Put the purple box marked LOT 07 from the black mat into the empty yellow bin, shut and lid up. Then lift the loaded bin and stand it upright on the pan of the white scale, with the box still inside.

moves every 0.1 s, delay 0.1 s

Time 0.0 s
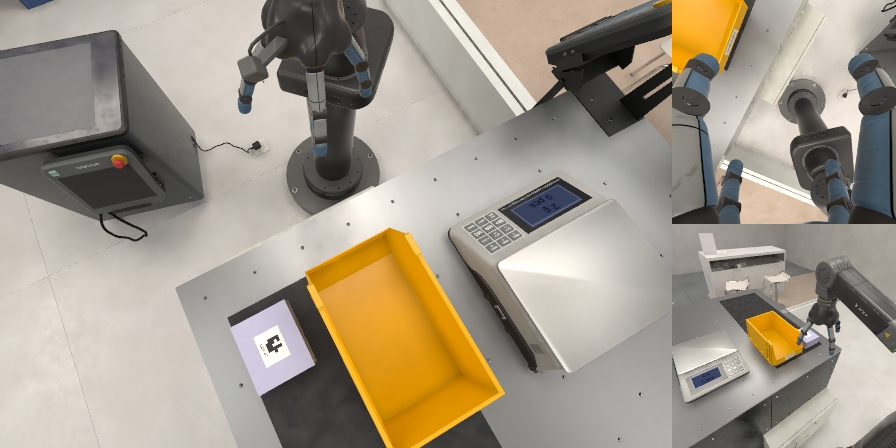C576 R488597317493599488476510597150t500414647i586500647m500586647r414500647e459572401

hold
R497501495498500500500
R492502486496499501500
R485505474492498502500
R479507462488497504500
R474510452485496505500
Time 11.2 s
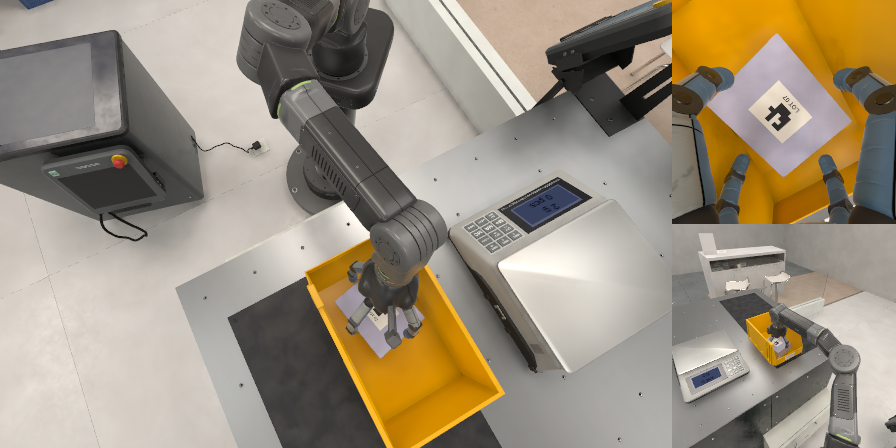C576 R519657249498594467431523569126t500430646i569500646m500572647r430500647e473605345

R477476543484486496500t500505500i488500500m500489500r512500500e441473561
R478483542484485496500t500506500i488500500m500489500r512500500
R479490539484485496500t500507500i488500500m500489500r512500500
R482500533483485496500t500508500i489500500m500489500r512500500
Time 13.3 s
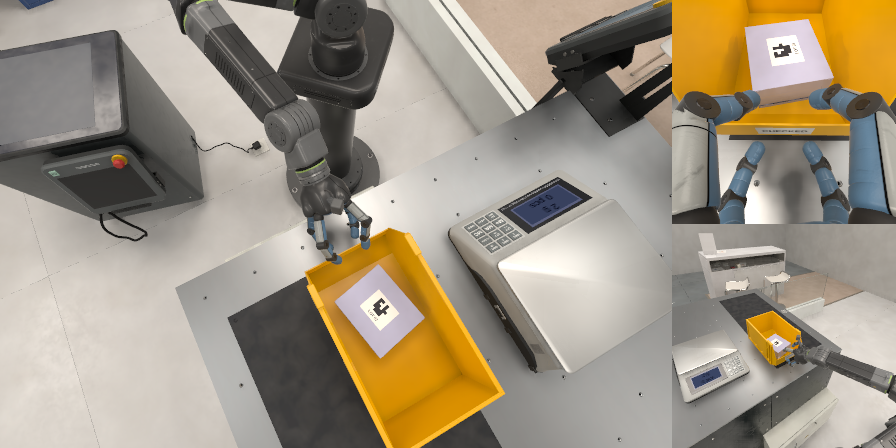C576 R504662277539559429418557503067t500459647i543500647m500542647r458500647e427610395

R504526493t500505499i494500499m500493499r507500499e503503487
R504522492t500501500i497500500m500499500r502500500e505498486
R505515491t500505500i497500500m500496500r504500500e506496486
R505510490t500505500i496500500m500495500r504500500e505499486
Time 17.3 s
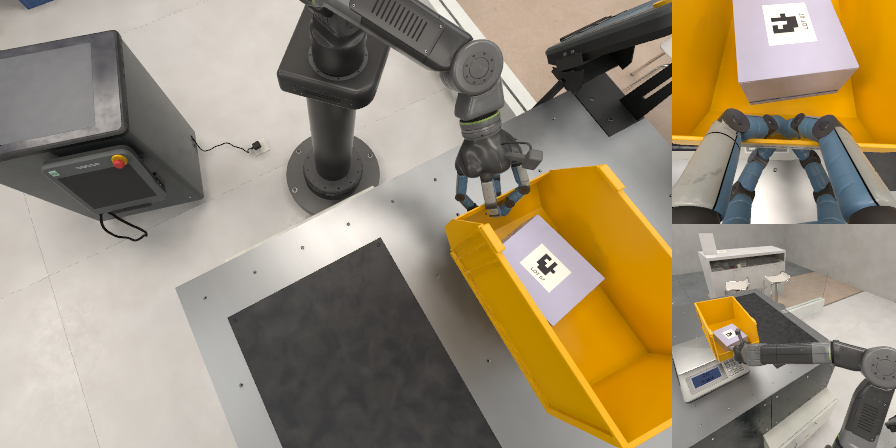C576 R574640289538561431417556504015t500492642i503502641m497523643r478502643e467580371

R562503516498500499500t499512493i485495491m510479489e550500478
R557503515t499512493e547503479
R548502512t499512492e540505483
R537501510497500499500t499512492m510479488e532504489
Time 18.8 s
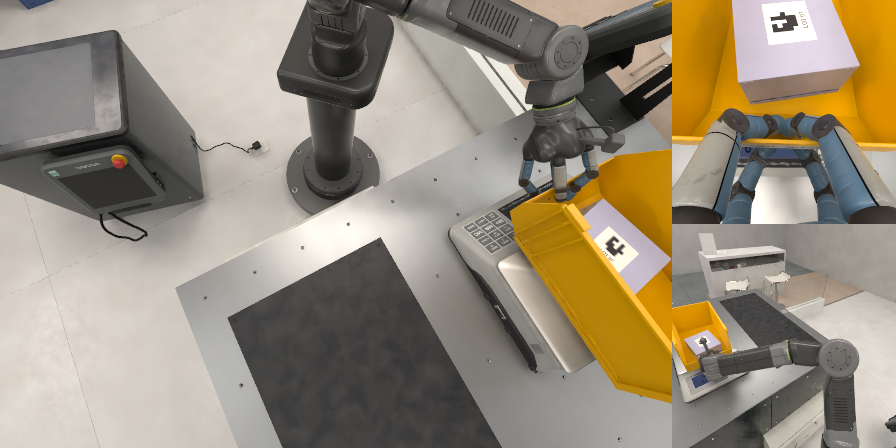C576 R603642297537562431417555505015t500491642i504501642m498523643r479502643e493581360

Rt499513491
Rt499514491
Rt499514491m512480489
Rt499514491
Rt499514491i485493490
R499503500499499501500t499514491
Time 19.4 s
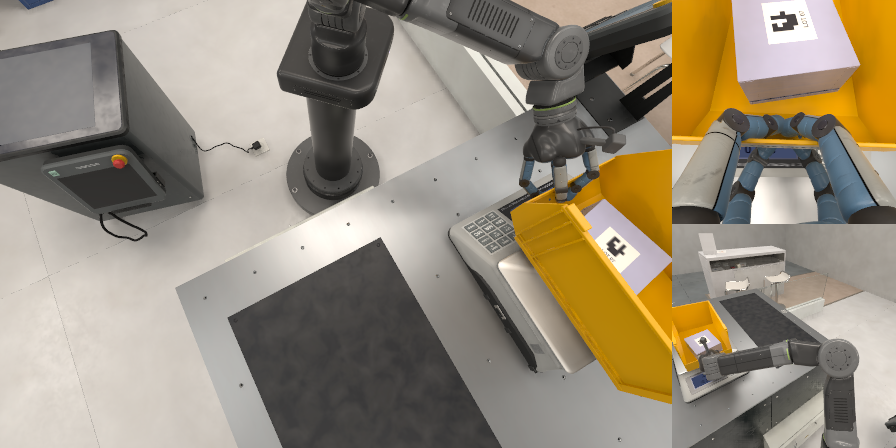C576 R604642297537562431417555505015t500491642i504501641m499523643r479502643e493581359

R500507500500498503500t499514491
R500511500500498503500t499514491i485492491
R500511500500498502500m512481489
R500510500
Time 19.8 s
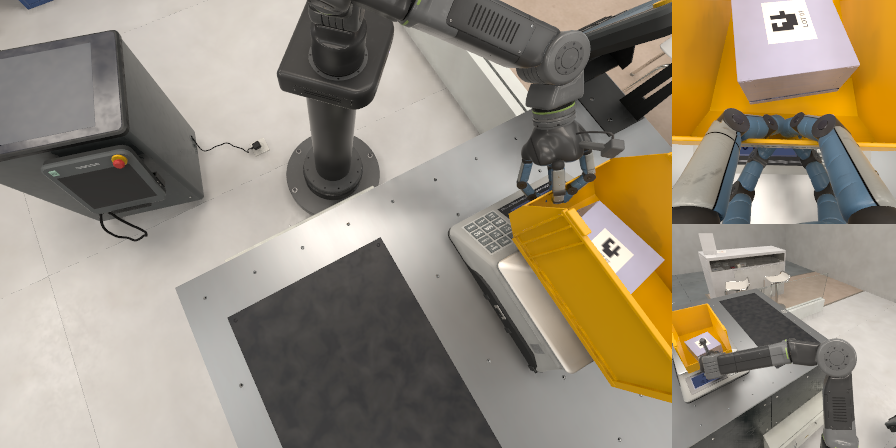C576 R603645297536565433415552505015t500491642i504501641m499522643r479502643e494582358

R500510499501499501500t500511493i489494493m506484492r514497493
R500507499t500504498i496498498m503495498r505498498
R500504499t500499500i501500500m500501500r499500500
Rt500499500
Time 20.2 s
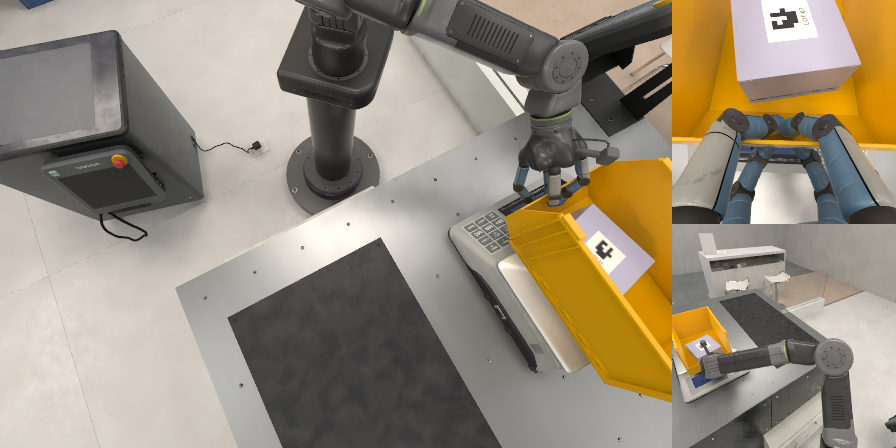C576 R603648297535568436413550505016t500491643i504501642m498523643r479502643e495584356

Rt500498500i502499500m501501500r499500500
Ri502499500m501502500r498499500
Rt500492500i509499501m502506500r493498500
Rt500482502i526499503m502517502r483498502
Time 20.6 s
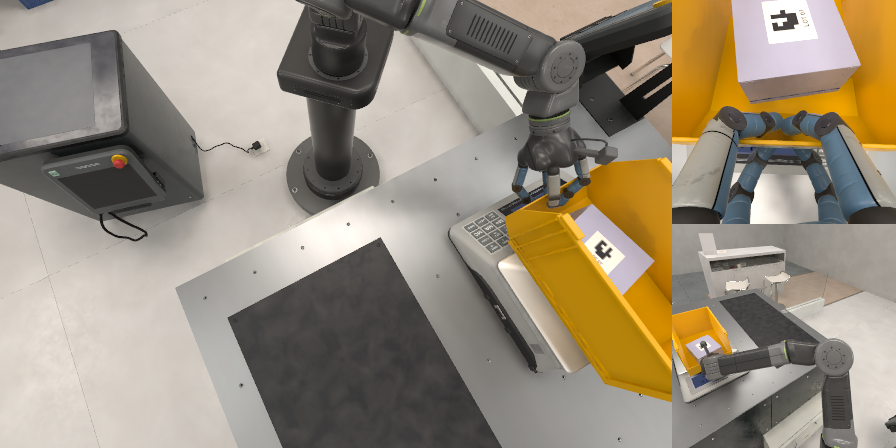C576 R604649297536567435414550504022t500488643i507501642m498526643r476502643e495583357

Rt500480503i529499504m502521503r481498503
Rt500485502i521500503m501514502r487499502
Rt500492501m500505501r496499501
R500501501i504500501m500498501r501500501
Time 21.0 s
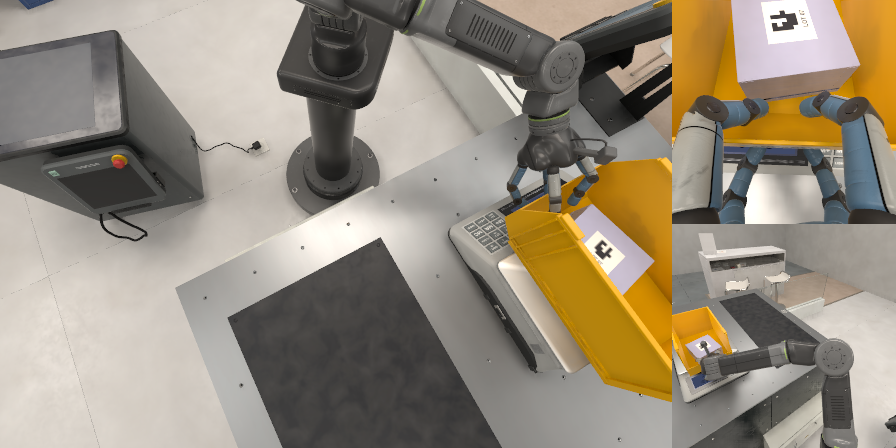C576 R603649297536567435414551504061t500467646i533500646m500544646r459500646e494583357

R500502501t500498501m500496501r503500501
Rm500495500r504500500
Rm500495500r504500500
R500500500m500495500
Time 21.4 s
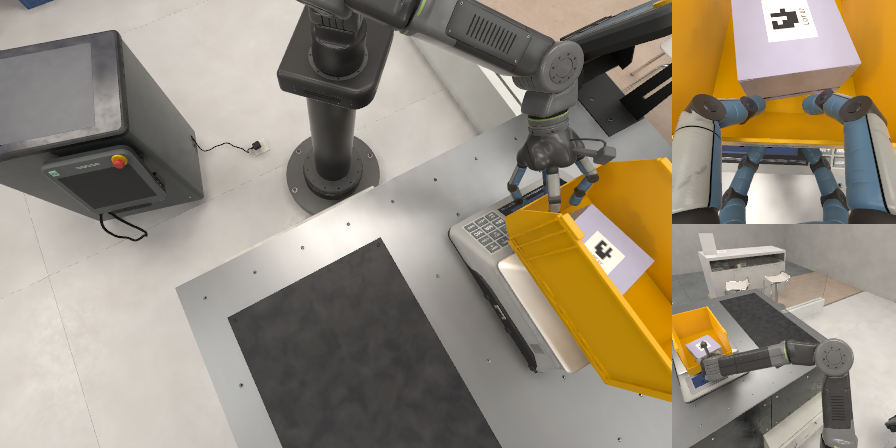C576 R603649297536567435414551504060t500464647i536500646m500540647r462500647e495583357

hold
hold
R498496504t500494500i506500500m500505500r495500500
R496492508t500489500i512500500m500511500r489500500
R494489511t500484500i516500500m500516500r484500500
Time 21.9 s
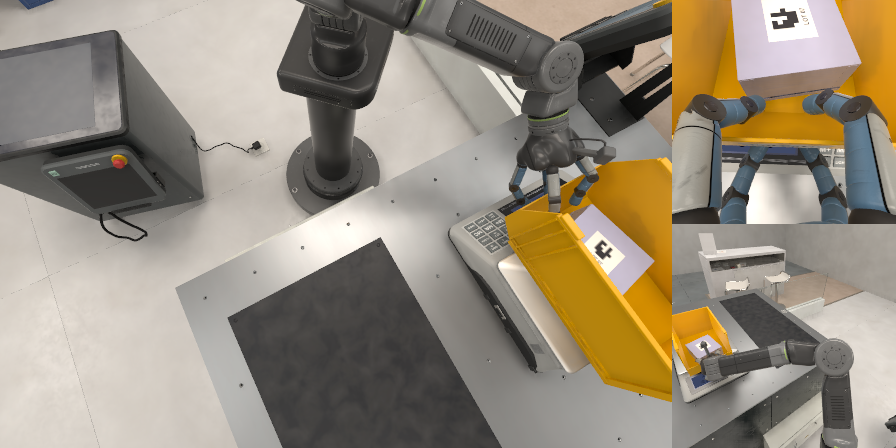C576 R603649297536567435414551504058t500463647i537500647m500537647r463500647e494583357

R494486511t500483500i518500500m500518500r482500500
R495481510t500482500i519500500m500519500r481500500
R495474510t500482500i519500500m500519500r481500500
R493465515t500482500i519500500m500519500r481500500
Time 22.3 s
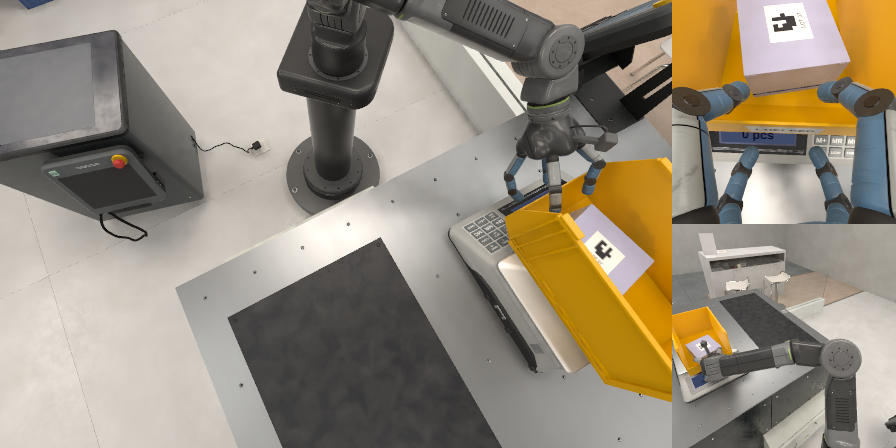C576 R601644301536567435414551504097t500443647i556500647m500556647r444500647e492580360

R489459521499500500500t500484500i519500500m500519500r481500500
R484460531497501499500t500485500i518500499m500518499r482500499
R480465539496500498500
R478471541495500498500t500492499
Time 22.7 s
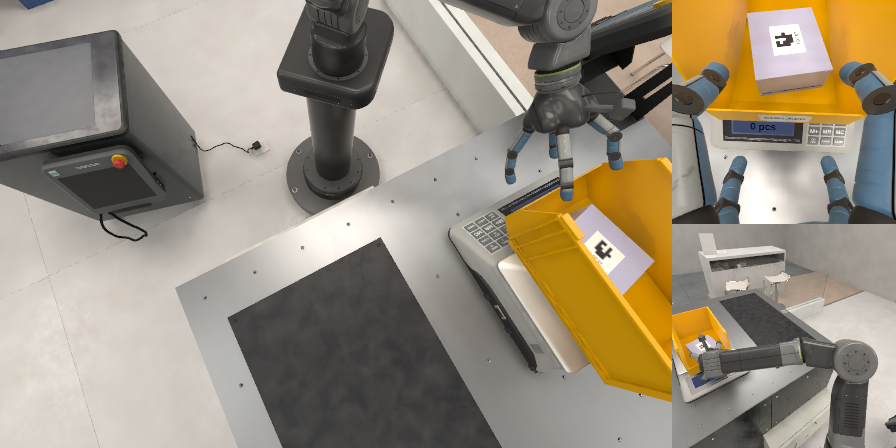C576 R598631307536566434414551504143t500421647i580500647m500580647r420500647e487576367

R480476538496500498500t500496499i502500500
R484482530497500498500
R488487522498501499500
R493492512t500501500
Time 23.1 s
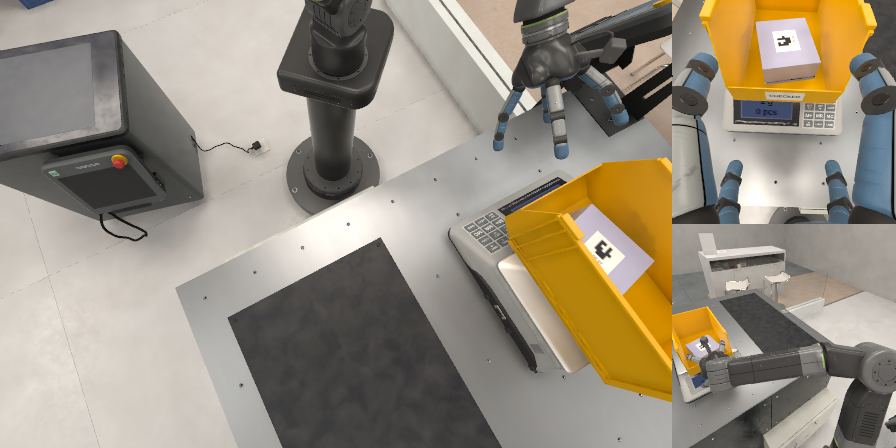C576 R591622320538561431416554501150t500413646i586500646m500586646r414500646e477573376

hold
R500499501500500500500
hold
R500500500
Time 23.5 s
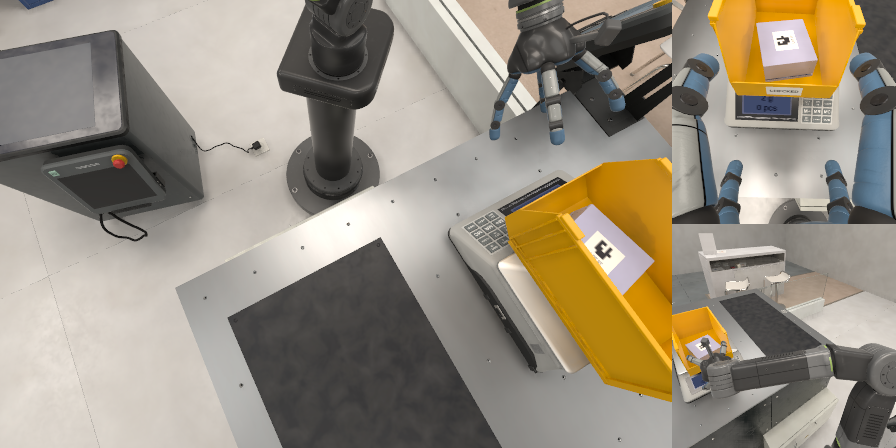C576 R589620323538560430416554501150t500414646i586500646m500586646r414500646e475573377

hold
hold
hold
hold
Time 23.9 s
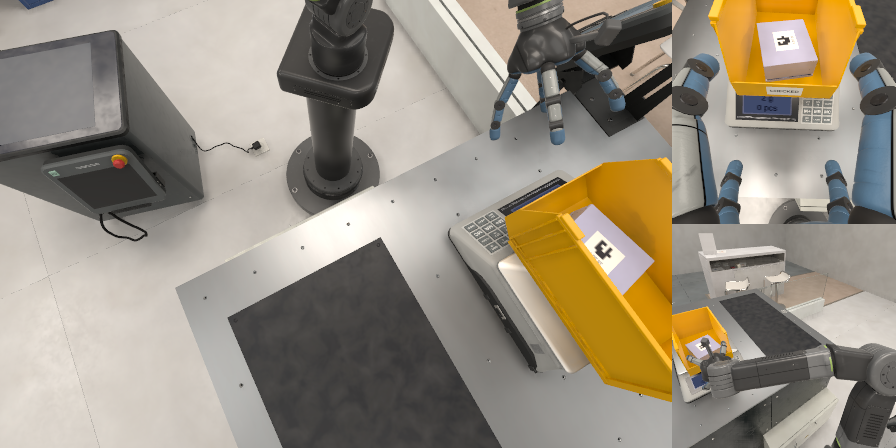C576 R589620323538560430416554501150t500414646i586500646m500586646r414500646e475573377

hold
hold
hold
hold
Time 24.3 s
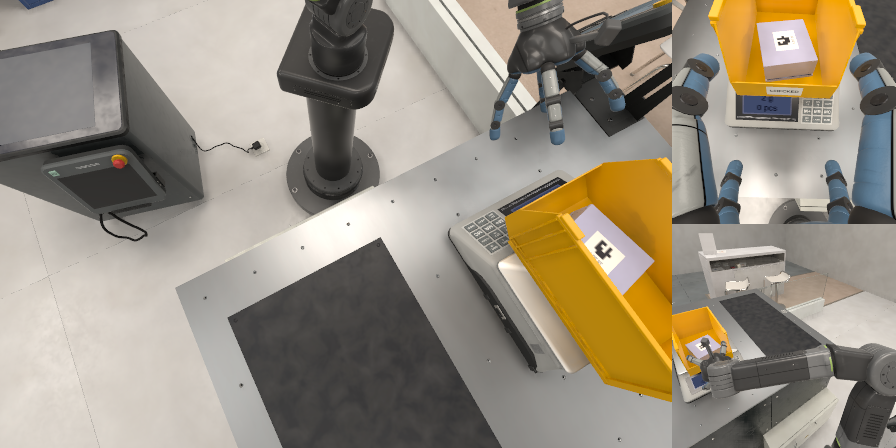C576 R589620323538560430416554501150t500414646i586500646m500586646r414500646e475573377

done
